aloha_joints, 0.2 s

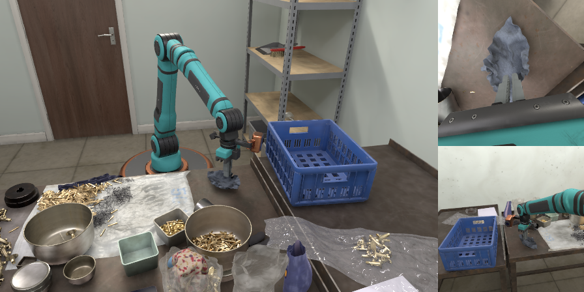R joints -20 10 103 -2 66 -26, 701 225 818, 2 -2 -100, -72 69 -3, 7. Camera 1737 -24 1511, -86 18 -47, 20 98 1
[-0.347, 0.180, 1.792, -0.027, 1.158, -0.450, 0.06]

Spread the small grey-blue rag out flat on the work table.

[-0.348, 0.197, 1.835, -0.029, 1.094, -0.444, 0.08]
